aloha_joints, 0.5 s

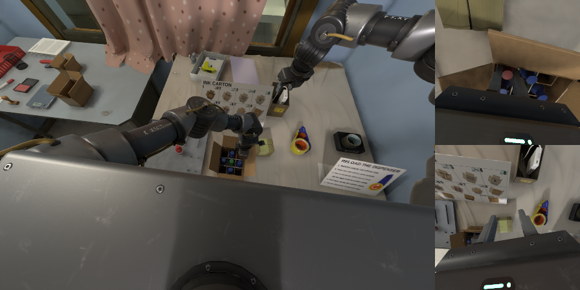R joints 97 25 -108 83 -68 -5 130, 644 -220 390, 26 0 -97, 31 -95 8, 46. L joints 60 -20 -118 46 -59 -10 -110, 425 -85 93, 0 0 -100, -100 1 0, 22. Torso joints 941. Base. Camera 110 8 874, 41 6 -91, 14 -99 0
[1.045, -0.351, -2.052, 0.809, -1.036, -0.173, -1.918, 0.20, 1.690, 0.436, -1.881, 1.447, -1.189, -0.083, 2.261, 0.42, 0.941, 0.000, 0.000, 0.000]

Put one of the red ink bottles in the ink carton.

[1.044, -0.352, -2.052, 0.806, -1.036, -0.173, -1.916, 0.33, 1.690, 0.436, -1.881, 1.447, -1.189, -0.083, 2.261, 0.42, 0.941, 0.000, 0.000, 0.000]
